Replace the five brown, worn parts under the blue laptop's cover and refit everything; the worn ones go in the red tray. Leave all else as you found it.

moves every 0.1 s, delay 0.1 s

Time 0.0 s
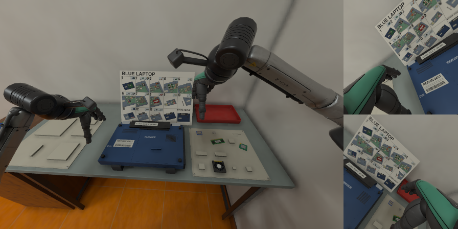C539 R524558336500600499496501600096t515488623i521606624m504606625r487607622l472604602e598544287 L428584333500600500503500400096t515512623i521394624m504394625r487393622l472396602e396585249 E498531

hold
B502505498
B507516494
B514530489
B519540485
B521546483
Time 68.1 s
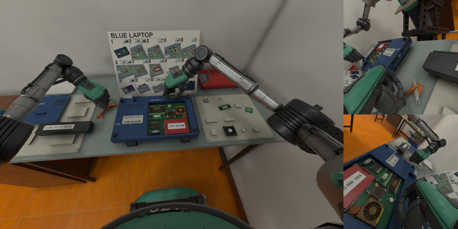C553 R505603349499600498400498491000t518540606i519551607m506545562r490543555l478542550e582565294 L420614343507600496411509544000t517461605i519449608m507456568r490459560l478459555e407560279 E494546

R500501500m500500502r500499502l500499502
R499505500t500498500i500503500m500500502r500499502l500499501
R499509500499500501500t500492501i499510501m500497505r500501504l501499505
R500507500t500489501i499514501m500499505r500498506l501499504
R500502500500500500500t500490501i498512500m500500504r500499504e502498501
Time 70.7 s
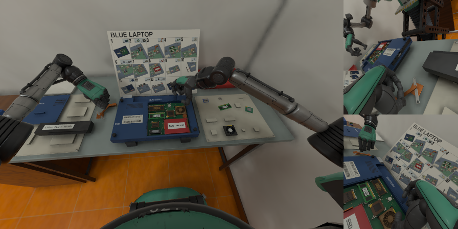C553 R512597340481598493454497589022t517521606i517572608m506543574r490540566l478539559e604565277 L420614343507600496411509544000t517460605i519449608m507456568r490459560l478459555e407560279 E494546

R506500493496526502500
R505500494496523502500
R503500496497517502500
R502500497498510501500
R501500499499504500500
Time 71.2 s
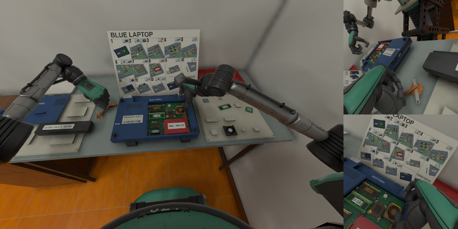C553 R514597338476597496488501599022t517521606i517572608m506543574r490540566l478539559e603568276 L420614343507600496411509544000t517460605i519449608m507456568r490459560l478459555e407560279 E494546

hold
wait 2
Rt500500501i500501502
Rt501495509i499508510
Rt501484516i498520516
Rt502473516i499527514
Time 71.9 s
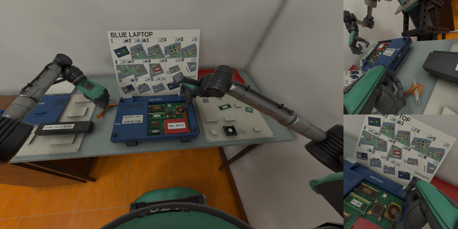C553 R515597338476597496490501600027t517519611i516577615m506543574r490540566l478539559e603568276 L420614343507600496411509544000t517460605i519449608m507456568r490459560l478459555e407560279 E494546

Rt498472508i500521506
Ri501511500
Ri500505499
hold
Ri500503499
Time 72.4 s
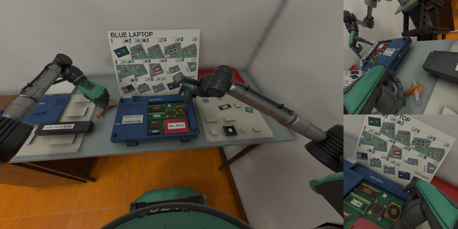C553 R515597338476597496490501600071t516488623i515604624m506543574r490540566l478539559e603568276 L420614343507600496411509544000t517460605i519449608m507456568r490459560l478459555e407560279 E494546

hold
hold
hold
R500507499t500509501i500495501
R500514499t500515501i500489501
R500511500t499515501i500489501
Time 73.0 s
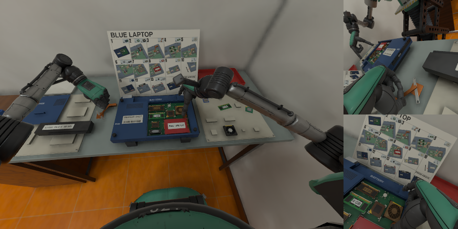C553 R515600337476597496490501600056t516499624i515597625m506543574r490540566l478539559e603569275 L420614343507600496411509544000t517460605i519449608m507456568r490459560l478459555e407560279 E494546

Rt499512500i500488500
Rt500512500i500487500
Rt500514500i500487500
Rt500513500i500487500
Rt500501500i500498500
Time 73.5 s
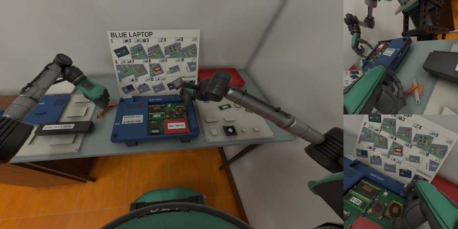C553 R515601338476597496490501600029t515517625i515578625m506543574r490540566l478539559e603570275 L420614343507600496411509544000t517460605i519449608m507456568r490459560l478459555e407560279 E494546

Rt500504500i500494500m500500499r500500499
Rt500499500i500498500m500500499r499500500
Rt500503500i500495500m500501500r500500501
Rt500501500i500499500m500500501r500500501
Rt500507499i500493499m500500499r500500499
Rt500502500i500498500m500499500r500500499
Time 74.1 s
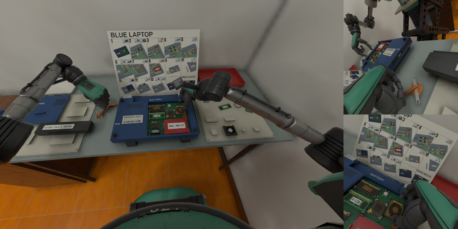C553 R515601338476597496490501600025t515519624i515574625m506544574r490540566l478539559e603570275 L420614343507600496411509544000t517460605i519449608m507456568r490459560l478459555e407560279 E494546

Rt500503500i500497500
R500501499t500499500i500501500m500500501r500500501
R500508499t500505499i500496499m500501500r500501500
R500515499500501500500t500499500i500501500r500500501
R500516500t500499500
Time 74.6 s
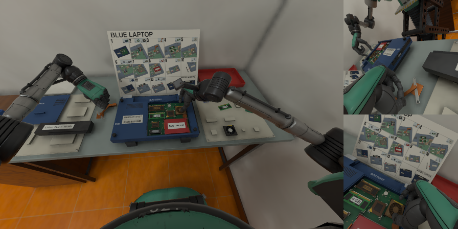C553 R515603337476597496490501600019t515523624i515571625m506543574r490540566l478539559e603571274 L420614343507600496411509544000t517460605i519449608m507456568r490459560l478459555e407560279 E494546

R499511500i500502501
R500505500
R500502499
Rt500505499i500496499r500500499
Rt501510498i501491498m500500497r500500497l501500498
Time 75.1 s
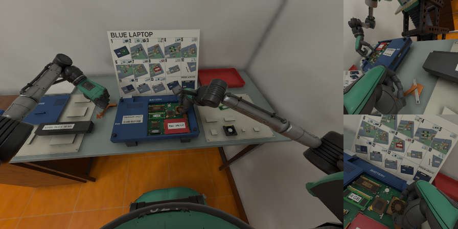C553 R514607337476597497491501600021t515522624i515573625m506544574r490540566l478539559e602572273 L420614343507600496411509544000t517460605i519449608m507456568r490459560l478459555e407560279 E494546

Rt501515497i501486497
Rt501514497i501487497m500500497r500500497l501500497
Rm500500497r500500497
Rt501514497m500500497r500500497l500500498
Rm500500497r500500497l500500498
Rm500500497r500500497l500500498
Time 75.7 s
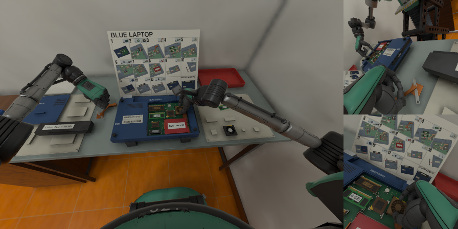C553 R514606337476597497491501600018t515524624i515570625m506544568r490540561l479540555e602572273 L420614343507600496411509544000t517460605i519449608m507456568r490459560l478459555e407560279 E494546

R500501500
R500499500m500500497r500501497l500501498
hold
R501498500t501511498i501489498m500500497l500501498
Rt501506499i501494499m500501498r500501499l500501498
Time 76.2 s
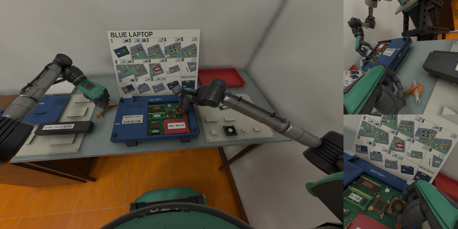C553 R514606337476597496491501600018t515525624i515570625m507544564r490541557l478541552e602572273 L420614343507600496411509544000t517460605i519449608m507456568r490459560l478459555e407560279 E494546

R500497500i501495499
Rt501507499i501493499r499501499
R500497500t501509498i501492498r499501499
R500497500t501511498i501490498
Rt501512497i501489497r500502499
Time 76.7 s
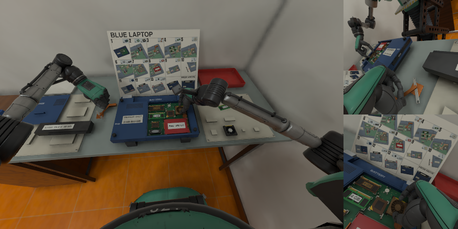C553 R514605337476597497491501600008t516531623i516563624m506545563r490542556l478541551e602571274 L420613343507600496411509544000t517460605i519449608m507456568r490459560l478459555e407560279 E494546

R501498500t501512497i501490498
Rt500509498i501492498
R500499500t499494503i499505503m500499512r500497510l501498509
Rt498494503i498505503
Rt499495503r500498509
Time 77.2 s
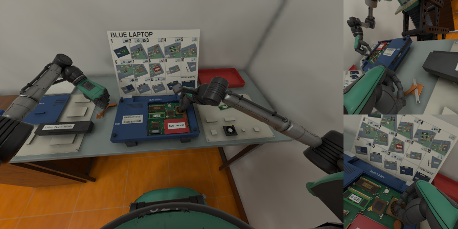C553 R514605337476597497491501600003t515534623i516561625m507543572r490540563l479539557e602571274 L420614343507600496411509544000t517460605i519449608m507456568r490459560l478459555e407560279 E494546

Rt500502501i500498501
Rt500504500i500496500
Rt500505500i501495500
Rt500505500i501495500
Ri501495500
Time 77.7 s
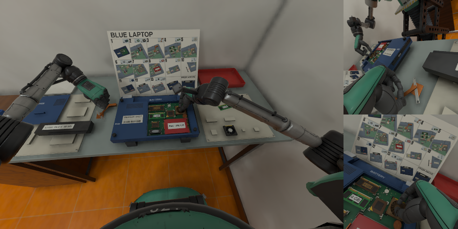C553 R514605337476597497491501600000t515538624i516557626m507544575r490540566l479539560e602571274 L420614343507600496411509544000t517460605i519449608m507456568r490459560l478459555e407560279 E494546

Rt500504500i500495500
R500498500t500495500i499504500
R500492499t500489500i499511500
R500487499t500483500i499516500 Lt500498500
R500491500t500485500i499514500
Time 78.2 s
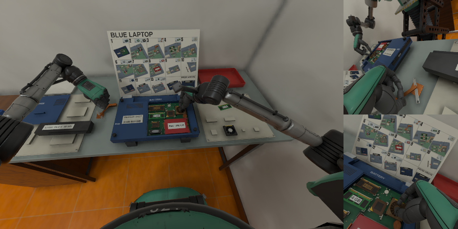C553 R514602337476597497491501600008t515531624i516563626m507544575r490540566l479539560e602571274 L420614343507600496411509544000t517460605i519449608m507456568r490459560l478459555e407560279 E494546

R500497500
hold
Lt501499499
hold
hold
R500507499
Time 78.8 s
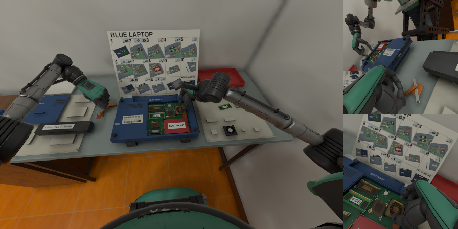C553 R514601337476597497491501600022t515521624i515572626m507544575r490540566l479539560e602570275 L420614343507600496411509544000t518460605i519449608m507456568r490459560l478459555e407560279 E494546

R500514499499500500500
R500514500
R500510500
R500505500
Ri500501500
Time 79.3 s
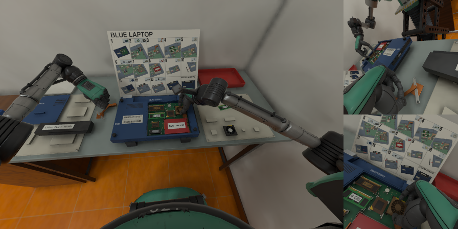C553 R514606337476597496491502600022t515521624i515571625m507544575r490540566l479539560e602572273 L420614343507600496411509544000t518461605i519449608m507456568r490459560l478459555e407560279 E494546

Rt500503500i500497500
Rt500505500i500495500
hold
Rt500505500i500494500
Rt499505500i500493500
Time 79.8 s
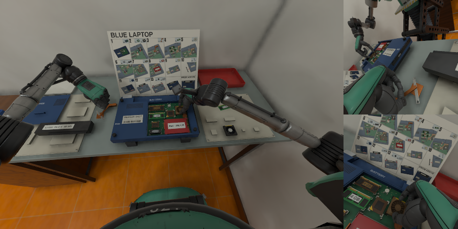C553 R514606338475597496491501600018t515524625i515570626m507544575r490540566l479539560e602572273 L420614343507600496411509544000t518461605i519449608m507456568r490459560l478459555e407560279 E494546

Rt499500500i500493500
Ri501491499
Ri501490499
Rt500503500i501493499
Rt500511498i501488497m500500499r500500499l500500499
Rt501519496i503481494m500500497r500500497l500500497
Rt502524493i504475491
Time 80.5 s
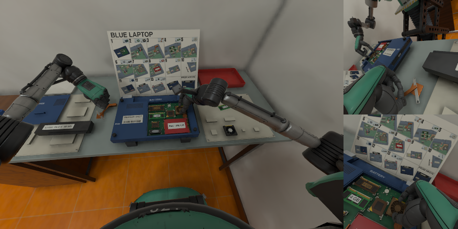C553 R514606338475597497491501600018t515523625i515567627m507544573r490540564l479540558e602572273 L420614343507600496411509544000t518461605i519449608m507456568r490459560l478459555e407560279 E494546

Rm500500497r500500497
Rm500500497r500500497l501501498
Rm500500497l501501498
Rm500500497r500500497l501501498
Rm500500497r500500497l500500498
R500502498
R500500498m500500497r500501497l500500498
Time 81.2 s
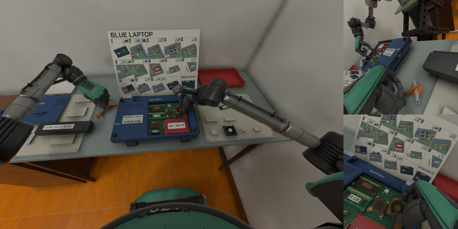C553 R514606338476597497491501600018t516523625i516567627m507544568r490540559l479540554e602572273 L420614343507600496411509544000t518461605i519449608m507456568r490459560l478459555e407560279 E494546

hold
R500499498m500500497l500501498
hold
R500498498m500501498r500501499
hold
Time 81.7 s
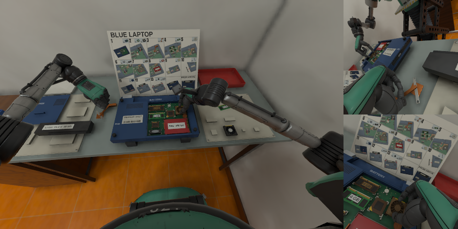C553 R514606337476597496491501600018t516523625i516567627m507545563r490542557l478541552e602572273 L420614343507600496411509544000t518461605i519449608m507456568r490459560l478459555e407560279 E494546

R500497498
Rr499501499l500501499
R500496499
hold
R500495499
Rt500517496i502480494m500500499r500501500
R500498499t501519495i503478493
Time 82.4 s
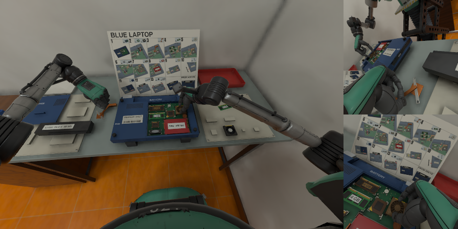C553 R514605337476597496491502600018t516523625i515567627m507545563r490543556l478542551e602571274 L420614343507600496411509544000t518461605i519449608m507456568r490459560l478459555e407560279 E494546

R500495499t501521494i503477492
R500490499t501519495i503478493
R500486499t500517496i502480494
R500484500t500512497i502486496
R500489500
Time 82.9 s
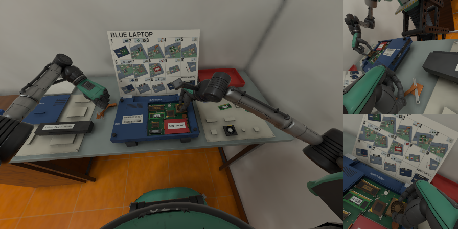C553 R514600337476597496491502600018t516523625i515567626m507545562r490543556l478542551e602570275 L420614343507600496411509544000t518461605i519449608m507456568r490459560l478459555e407560279 E494546

hold
hold
hold
R509495506
R519491514500499501500
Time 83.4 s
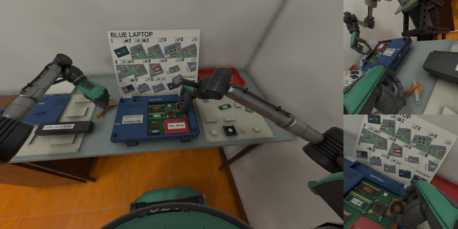C553 R517597339476597496491502600019t516522625i515566626m507545562r490543556l478542551e603569275 L420614343507600496411509544000t518461605i519449608m507456568r490459560l478459555e407560279 E494546

R529494522500499502500
R536500528500500502500 Li501501499
R540503530500500502500e517485490
R541503531500500503500t501516497i502485496
R539503533500500503500t501518496i502483495 Li500502499
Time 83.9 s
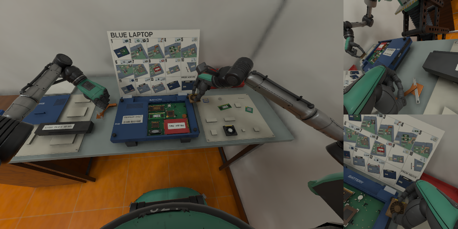C553 R537598354471596495490502599019t515522625i515566626m507545562r490543556l478542551e611562271 L420614343507600496411509544000t518460605i520449608m507456568r490459560l478459555e407560279 E494546

R537504534500500502500t501520495i503481494 Lt500499500
R532504538501500502500t501522494i503479493
R528505541501500503500t501524494i503477492
R522506544t501525493i503476491
R517506546500500502500t502525493
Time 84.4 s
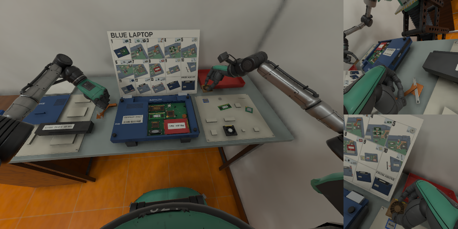C553 R552601376467594494489502599019t515522625i515566626m507545562r490543556l478542551e607563276 L420614343507600496411508544000t518461606i520449608m507456568r490459560l478459555e407560279 E494546

R512506548500500502500i504476492
R510506549501500502500
R507506546501500502500
R506507542
R504515532
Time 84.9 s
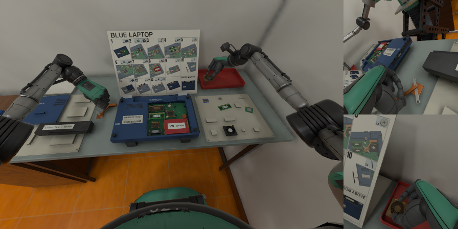C553 R557605399462592494488502599019t515522625i515566626m507545562r490543556l478542551e587560294 L420614343507600496411508544000t518461606i520449608m507456568r490459560l478459555e407560279 E494546

R502527519
R500529508
R499522502
R499512500
R500505499500500500500t502522494i504479493
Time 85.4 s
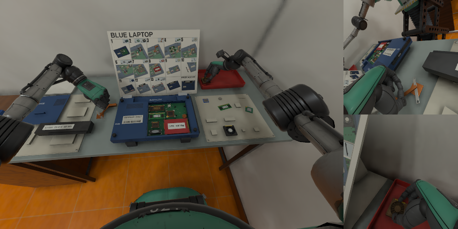C553 R557615403462592495488501599019t515522625i515566626m507545562r490543556l478542551e576558299 L420614343507600496411509544000t518461606i520449608m507456568r490459560l478459555e407560279 E494546

Rt501519495i503483494m500500502r500500501l501499501
Rt500508498i501495498r500498504l501498503
Rt499497499i499508499m499499508r500498508l501499505
Rt499493499i499512499m499498510r500498508l500498505 Lt500498500i500503499
Rt499492500i500513500l500499503
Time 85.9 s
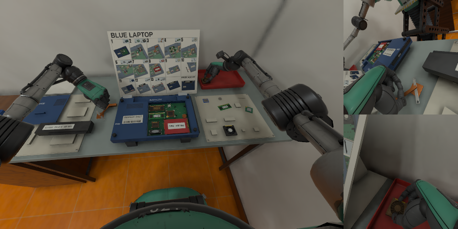C553 R557615403462592494488501599024t516520624i515574625m506543571r490541564l478540556e576558299 L420614343507600496411509544000t518461606i519449608m507456568r490459560l478459555e407560279 E494546

Rt499491500i500510500m500500505r500499503
Ri500502500l500500502 Li500502498
Rt499495500r500500501 Lt500499499
Ri500498500
Rl501500501
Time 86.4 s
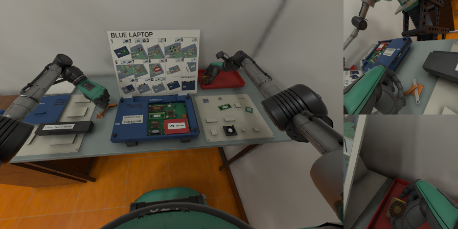C553 R557616402462592494488502599034t515512624i515579625m506544574r490540566l478540558e576558299 L420614343507600496411509544000t518461606i519449608m507456568r490459560l478459555e407560279 E494546

Rt500501500
Rt500503500
Rl500499501
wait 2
R500499501
hold
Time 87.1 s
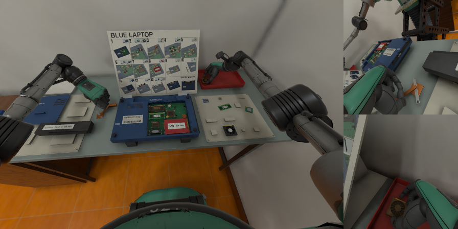C553 R557616403462592494488501599032t515515624i515578625m506544574r490540566l478539560e576558299 L420614343507600496411509544000t517461606i519449608m507456568r490459560l478459555e407560279 E494546

R500498500
hold
hold
R500493500
R500486500 Li500501499
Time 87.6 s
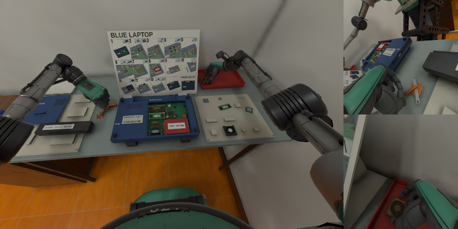C553 R557613403462592494488501599031t515515624i515578625m506544574r490540566l478539560e576558299 L420614343507600496411509544000t517461606i519449608m507456568r490459560l478459555e407560279 E494546

R500479499
R500475498t500502500i500497500
R499470493t500505500i500495500
R498469485500498500500i500495500e528501487
R496477469501494498500t500504500i500495500
